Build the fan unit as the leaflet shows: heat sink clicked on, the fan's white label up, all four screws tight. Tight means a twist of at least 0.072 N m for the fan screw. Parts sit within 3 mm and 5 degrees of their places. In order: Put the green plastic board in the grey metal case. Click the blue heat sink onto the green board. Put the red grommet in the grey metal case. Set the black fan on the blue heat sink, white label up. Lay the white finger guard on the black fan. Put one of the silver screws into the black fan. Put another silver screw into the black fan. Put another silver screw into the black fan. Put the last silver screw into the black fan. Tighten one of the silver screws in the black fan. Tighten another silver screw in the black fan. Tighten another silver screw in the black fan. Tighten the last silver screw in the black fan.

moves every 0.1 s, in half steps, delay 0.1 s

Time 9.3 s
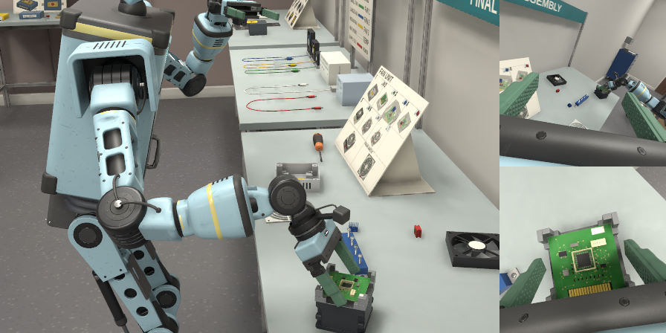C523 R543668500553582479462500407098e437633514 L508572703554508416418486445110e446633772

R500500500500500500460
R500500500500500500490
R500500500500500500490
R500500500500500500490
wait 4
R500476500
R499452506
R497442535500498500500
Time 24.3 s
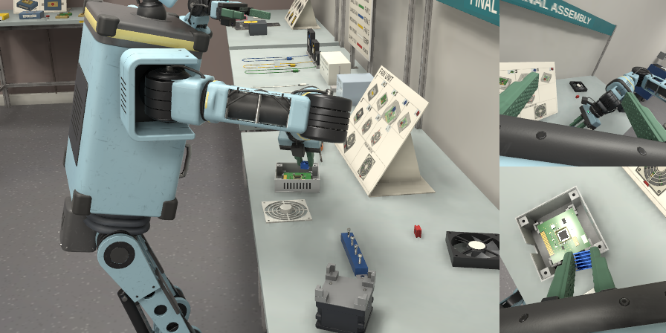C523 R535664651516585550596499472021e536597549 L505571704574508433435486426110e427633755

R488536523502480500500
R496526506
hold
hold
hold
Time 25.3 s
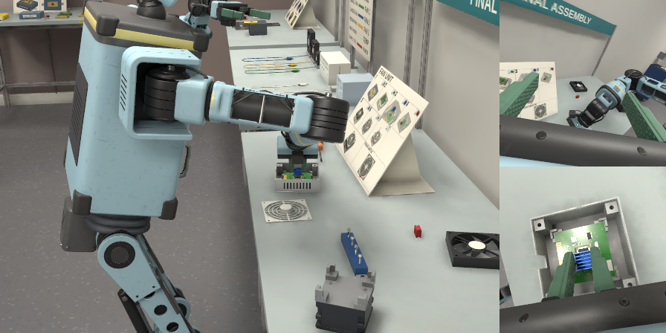C523 R532675663506585552600499491021e537602561 L505572704574508433435486426110e427633755

R502518506e499506510
R500510500
hold
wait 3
R500508498
R500514500
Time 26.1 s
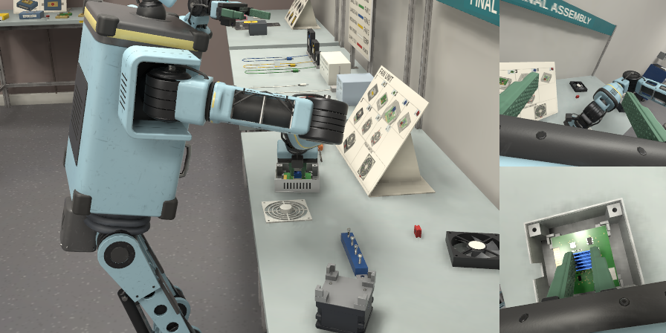C523 R532678665506585552600499490021e536604564 L505572704574508433435486426110e427633755

R500520500
R500526498
hold
hold
R502516498
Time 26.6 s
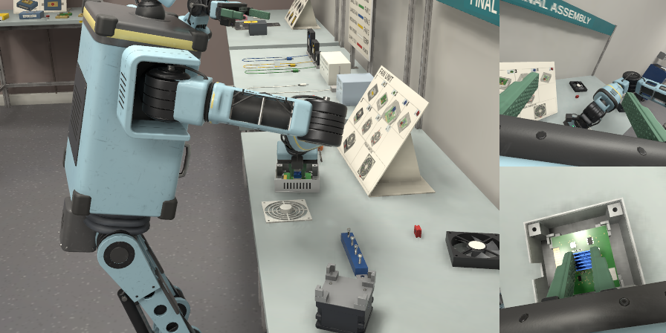C523 R532679665506584554600499490021e536605564 L504572704574508433435486426110e426633755

R500508498
R500500498
R500494500
R500492500
hold
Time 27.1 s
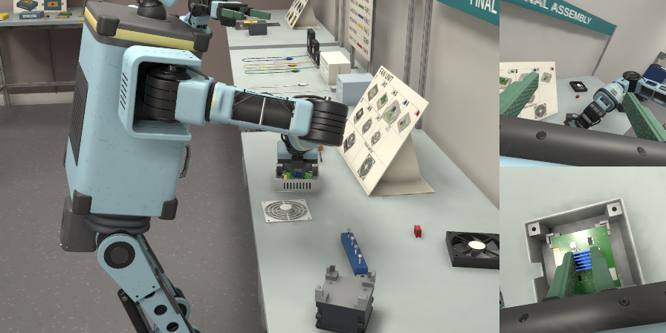C523 R532678665506585552600499490021e536605564 L505572704574508433435486426110e427633755

hold
hold
R500504500
R500508500500500500513
R500508500
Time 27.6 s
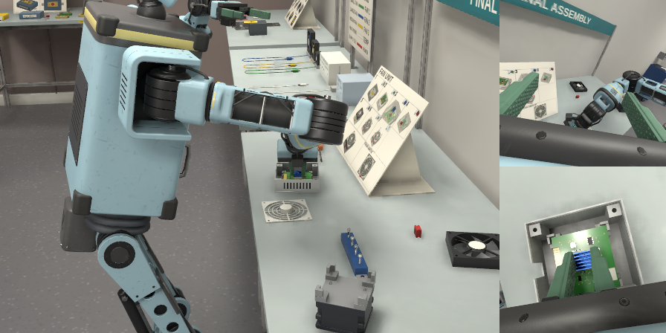C523 R532678665506585552600499490021e536604564 L505571704574508433435486426110e427633755

hold
hold
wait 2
R500476498
R505454492500500500497
R523448464e505456458
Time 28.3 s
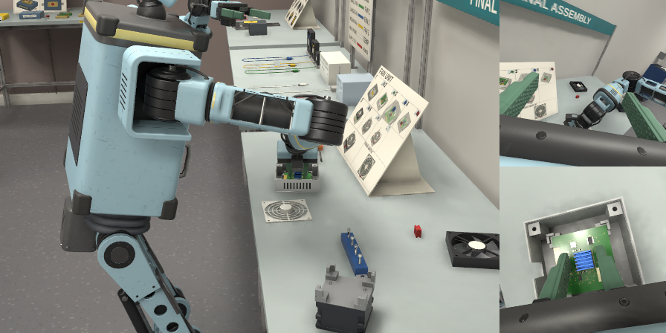C523 R532677665506585552600499490034e536604564 L505572704574508433435486426110e427633755

R541458429e499456426
R555470406502498502500e489464403
R562480396e479472398
R562488392502498500500e473480402
R562490394502500500500e467488407
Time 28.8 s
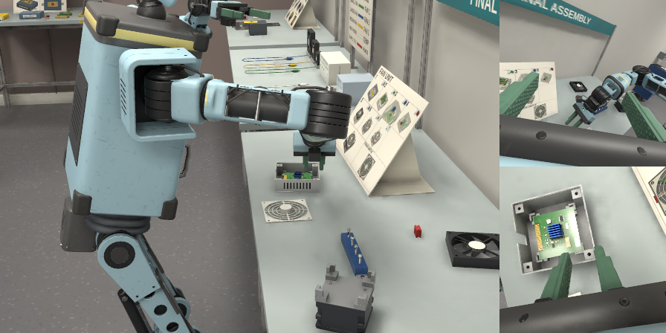C523 R544667646506585553600499491031e535594544 L505571704574508433435486426110e427633755

R566494396502500500500e466494417
R571494399502498500500
R577500401
R583498406502498500500
R583506408
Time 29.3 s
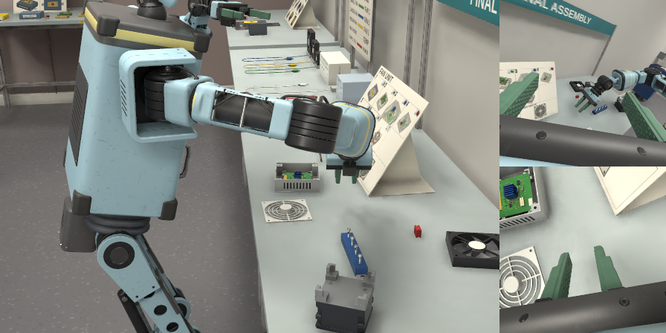C523 R562665618505584554600499491031e526593523 L505572704574508433435486426110e427633755

R585510410502500500500
R585510410
R585512410502498498500
R583514412502498498500e509514517
R574516419
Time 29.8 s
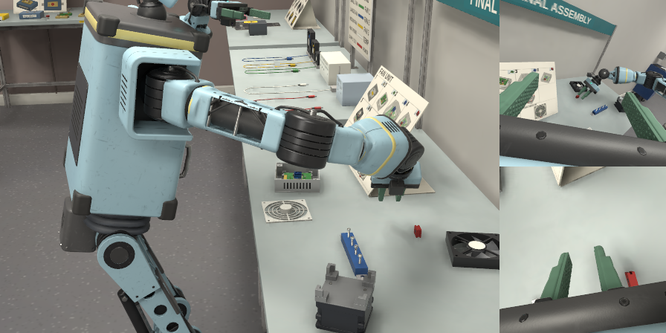C523 R585667593504583556600500492031e523598519 L505572704574508433435486426110e427633755

R559512438
R539512459500500500500
R522504480
R507502492
hold
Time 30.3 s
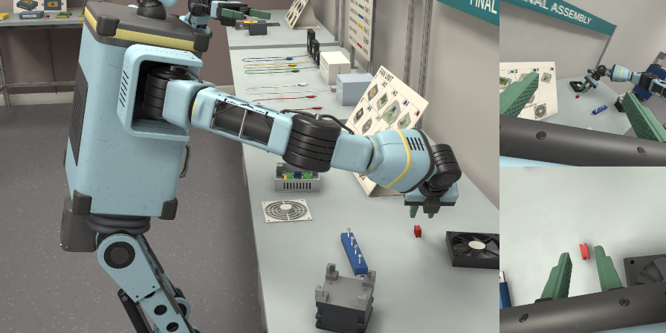C523 R599670578504582557600500493031e526602525 L505572704574508433435486426110e427633755

hold
R501518510500498500500
R501534520
R498546524500496500500
R501548518
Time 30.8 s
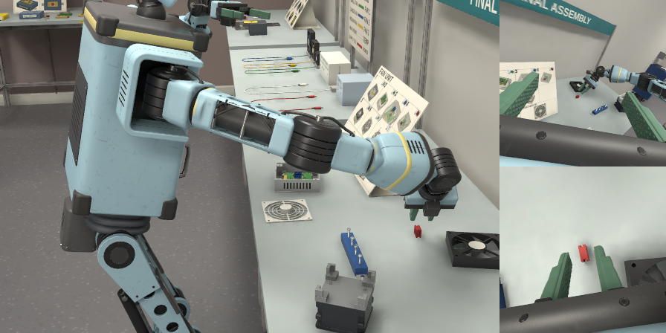C523 R599673580503582557600500494031e527604528 L505572704574508433435486426110e427633755

R499544512500498500500
R500532504
R500516500
hold
hold
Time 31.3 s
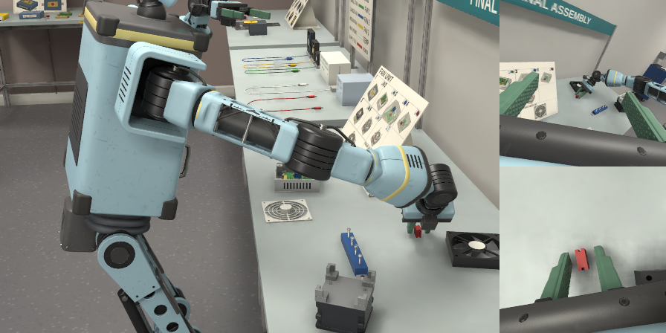C523 R599683583503582557600500495031e528609533 L505572704574508433435486426110e427633755

R500502500500500500469
R500502500
hold
hold
hold
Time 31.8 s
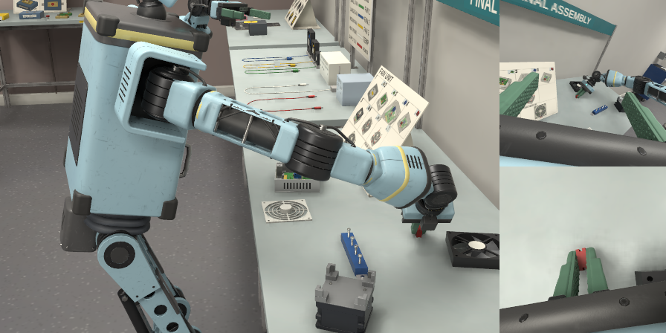C523 R599683583503582557600500495011e528609533 L505572704574508433435486426110e427633755

hold
R498476502
R491454509
R468450532498500500500
R440458558496500500500
R424464575496500502500e488458465
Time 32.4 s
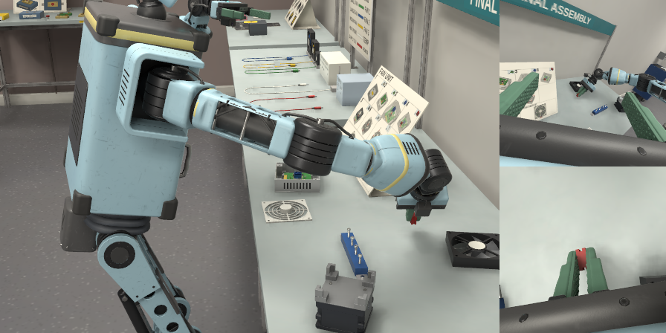C523 R594675588503583556600500495010e527605528 L505572704574508433435486426110e427633755

R418470582496500502500e495460482
R416476586496500502500
R416476586496502500500
R414482586496502502500
R414482586496502502500
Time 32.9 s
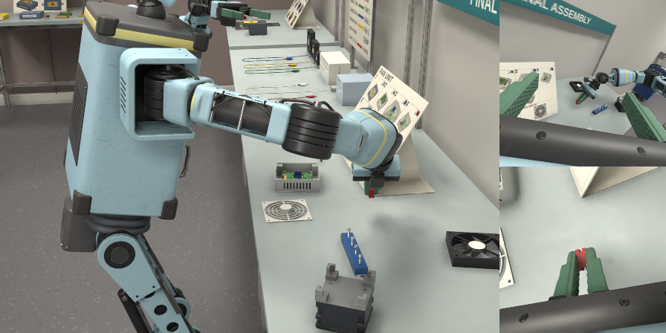C523 R572667610504585553600499494010e525595523 L505572704574508433435486426110e427633755

R414484586494500502500
R416486586e526474550
R416490586496502502500e530478560
R416492586494504502500
R414496586494502500500
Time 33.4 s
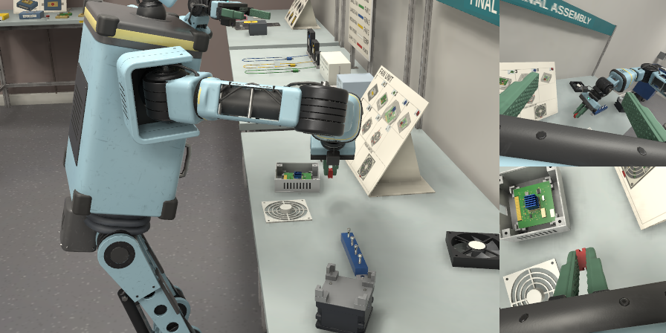C523 R549664634504587549600500493010e531589534 L505572704574508433435486426110e427633755

R415494588496502500500
R414498586496502502500
R416502586496502502500e517504603
R420508582496502500500
R426514575496502500500
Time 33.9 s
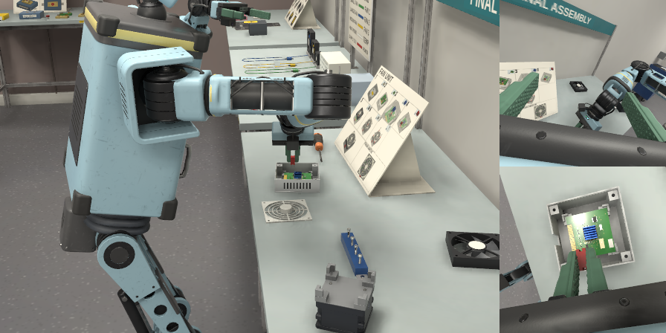C523 R526663657504589545600499492010e538589558 L505572704574508433435486426110e427633755

R450528551
R476536522
R494528506500500500500
hold
hold
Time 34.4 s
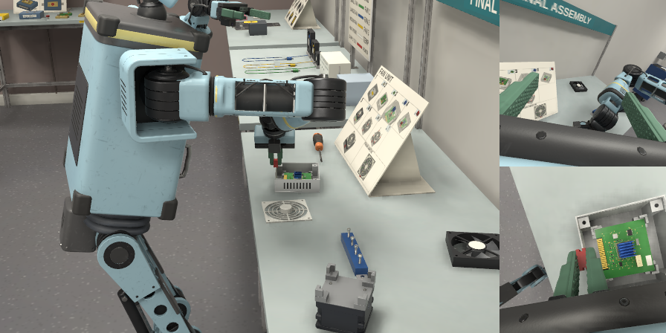C523 R516670666505590543600499491010e538595573 L505572704574508433435486426110e427633755

hold
R500508500
R500516500
R500516500
R500512500
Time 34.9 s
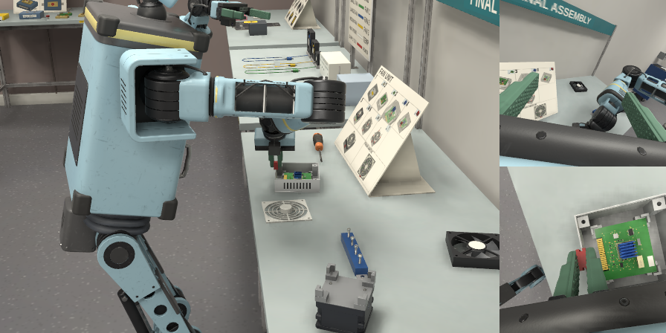C523 R516672666505590543600499491010e537597574 L505572704574508433435486426110e427633755

hold
R500502502
hold
R502502502
R500504500504500498500e500498498
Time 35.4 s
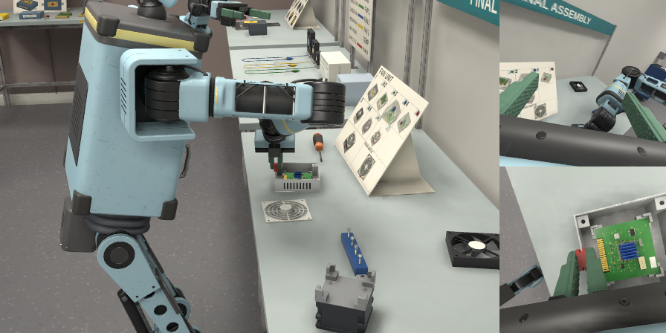C523 R516673667505590543600499491010e537598574 L505572704574508433435486426110e427633755

R500504500510500499500e499506488
R500508500514500499500
R502510498514500499500
hold
R502500500504500500500
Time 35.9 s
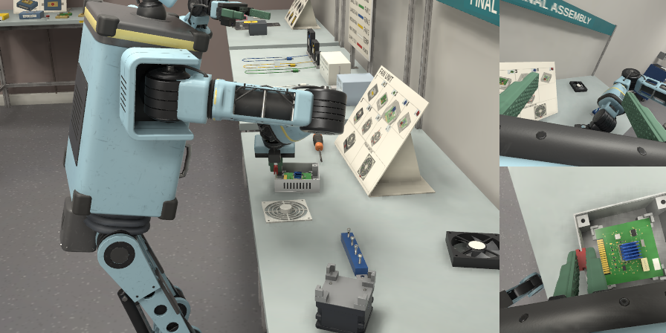C523 R516675666505586551600499491010e537601570 L505572704574508433435486426110e427633755

hold
hold
R502508500506500498500
R500516500510500497500
R500524498
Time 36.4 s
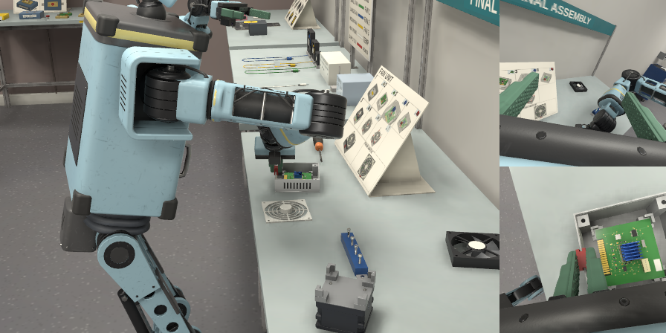C523 R516676666506584555600499491010e537603568 L505572704574508433435486426110e427633755

R500522498
R500514498
R500506500
hold
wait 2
R500502500500500502510
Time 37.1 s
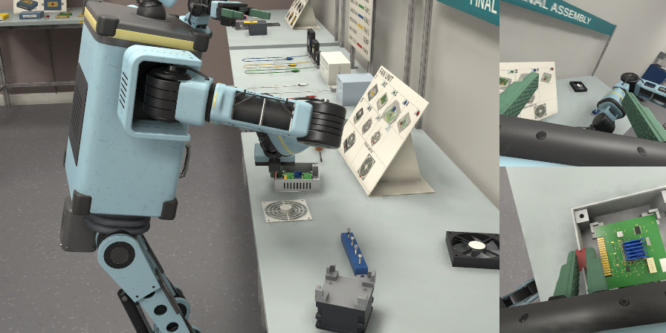C523 R516680666506582556600498491010e536607567 L505572704574508433435486426110e427633755

hold
R500500500500500500500
hold
hold
hold
R502474498
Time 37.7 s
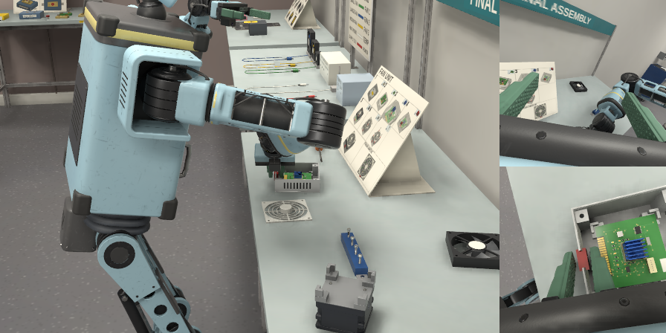C523 R516680666506582556600499491020e536607566 L505572704574508433435486426110e427633755

R507450492500504500539e507462488
R535446466500516500500e505460458
R565458435500528500500e499470426
R585472412502538500500e493480405
R593480406502542500500e483486403
